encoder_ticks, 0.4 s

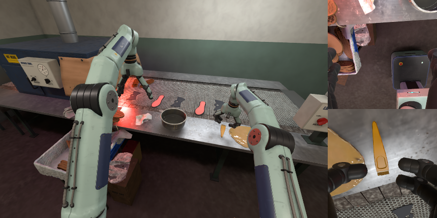R joints -7 62 -7 35 -41 88 -87, 836 -214 73, 18 0 -98, 38 92 7, 46, tips 0 -35 159, 15 33 160, -15 34 160. L joints -13 36 -24 40 -53 130 35, 655 340 325, 0 0 -100, 0 -100 0, 152, tips 0 92 177, 15 -91 178, -15 -91 178. Torso joints 338. Camera 55 22 682, 80 20 -57, 25 -97 0
1967,2754,1971,2450,1585,3049,1054,46,0,-35,159,15,33,160,-15,34,160,1905,2463,1777,2503,1443,3527,2443,152,0,92,177,15,-91,178,-15,-91,178,338

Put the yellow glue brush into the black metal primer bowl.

1983,2794,1977,2402,1585,3048,1016,46,0,-35,159,15,33,160,-15,34,160,1906,2464,1777,2502,1443,3528,2442,152,0,92,177,15,-91,178,-15,-91,178,338
